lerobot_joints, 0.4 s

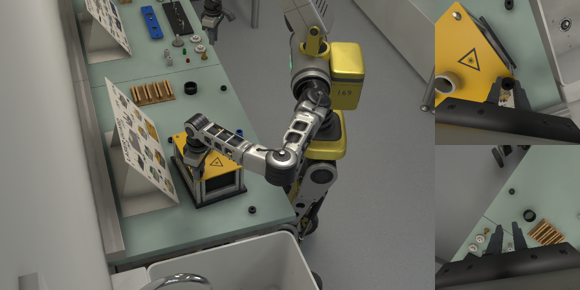R joints -47 118 51 111 -72 84 -121, 400 -300 212, 0 0 -100, 30 95 0, 20. L joints 107 73 -108 111 -86 87 -163, 393 345 150, 0 0 -100, 34 94 0, 24. Torso joints 475. Base. Camera 239 1504 1475, 6 -70 -72, -100 -8 0
{"right_j1.pos": -46.7, "right_j2.pos": 118.4, "right_j3.pos": 50.8, "right_j4.pos": 111.1, "right_j5.pos": -72.0, "right_j6.pos": 83.5, "right_j7.pos": -120.7, "right_grip.pos": 18, "left_j1.pos": 107.4, "left_j2.pos": 73.4, "left_j3.pos": -108.3, "left_j4.pos": 111.2, "left_j5.pos": -86.1, "left_j6.pos": 86.6, "left_j7.pos": -163.1, "left_grip.pos": 22, "t1.pos": 475.4, "forward.pos": 0.0, "left.pos": 0.0, "turn_left.pos": 0.0}

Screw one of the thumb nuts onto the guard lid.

{"right_j1.pos": -46.6, "right_j2.pos": 118.4, "right_j3.pos": 50.8, "right_j4.pos": 111.2, "right_j5.pos": -72.1, "right_j6.pos": 83.5, "right_j7.pos": -120.6, "right_grip.pos": 18, "left_j1.pos": 107.2, "left_j2.pos": 73.6, "left_j3.pos": -108.1, "left_j4.pos": 111.4, "left_j5.pos": -86.2, "left_j6.pos": 86.7, "left_j7.pos": -165.8, "left_grip.pos": 31, "t1.pos": 475.5, "forward.pos": 0.0, "left.pos": 0.0, "turn_left.pos": 0.0}
